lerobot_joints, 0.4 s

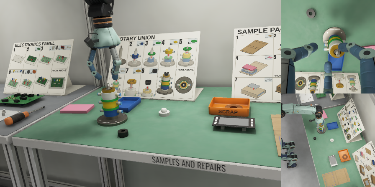R joints 7 16 80 1 73 -67, 505 -56 178, 0 0 -100, 50 87 0, 48, tips 0 -33 147, 28 16 146, -27 16 146. Torso joints 193. Camera -226 -483 352, 88 39 -28, 38 -92 -9
{"j1.pos": 6.7, "j2.pos": 16.4, "j3.pos": 80.2, "j4.pos": 1.5, "j5.pos": 72.8, "j6.pos": -67.0, "grip.pos": 34, "thumb_x.pos": 0.0, "thumb_y.pos": -32.7, "thumb_z.pos": 146.7, "index_x.pos": 28.1, "index_y.pos": 16.1, "index_z.pos": 146.1, "middle_x.pos": -27.2, "middle_y.pos": 15.8, "middle_z.pos": 146.2, "t1.pos": 193.1}

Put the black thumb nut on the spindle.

{"j1.pos": 13.8, "j2.pos": 10.3, "j3.pos": 95.3, "j4.pos": 2.8, "j5.pos": 64.3, "j6.pos": -74.8, "grip.pos": 31, "thumb_x.pos": 0.0, "thumb_y.pos": -31.2, "thumb_z.pos": 146.6, "index_x.pos": 26.7, "index_y.pos": 15.2, "index_z.pos": 146.1, "middle_x.pos": -26.5, "middle_y.pos": 15.1, "middle_z.pos": 146.2, "t1.pos": 193.1}
